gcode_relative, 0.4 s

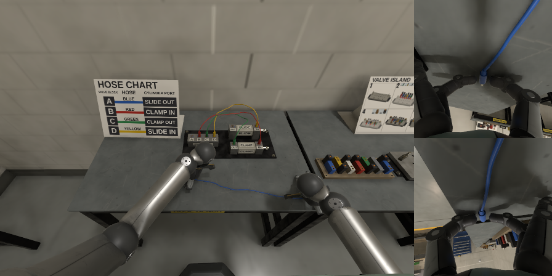R 411 -454 7, 15 -50 -85, 99 11 11, 20, tips 0 -20 129, 23 99 132, 0 18 131, -23 102 129. L 518 86 6, 7 39 -92, -99 -11 -12, 21, tips 0 20 129, 23 -102 129, 0 -18 130, -23 -102 129. Base. Camera 132 -4 721, 66 -2 -75, -3 -100 0

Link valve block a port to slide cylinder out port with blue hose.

T1 G91 G1 X0.0 Y-0.1 Z-3.4 A0.0 B0.0 C0.0 S20.0
T2 G91 G1 X-0.3 Y0.7 Z-3.4 A0.0 B0.0 C0.0 S20.9
